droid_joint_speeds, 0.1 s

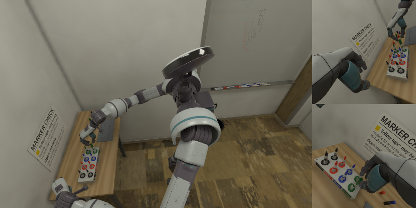R joints 48 32 -48 104 31 -75 34, 709 -76 972, 3 1 -100, 96 27 4, 16, tips 22 40 153, 35 76 155, 9 76 154. L joints 42 50 -28 95 78 -54 -25, 742 295 1048, 24 -18 -95, -69 66 -30, 40, tips 21 -28 153, 34 -88 154, 9 -88 154. Torso joints 567. Base. Camera 189 689 2056, -1 -72 -69, -100 6 -5

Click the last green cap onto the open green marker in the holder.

[0.13, 0.30, 0.06, -0.12, 0.38, 0.12, -0.12, 0.70, 0.000, -0.040, 0.000, 0.000, 0.032, 0.000, 0.000, 0.032, -0.001, 0.01, 0.00, 0.00, 0.00, 0.00, 0.00, 0.01, 0.66, 0.000, 0.000, 0.000, 0.000, 0.000, 0.000, 0.000, 0.000, 0.000, -0.003, 0.000, 0.000, 0.00]
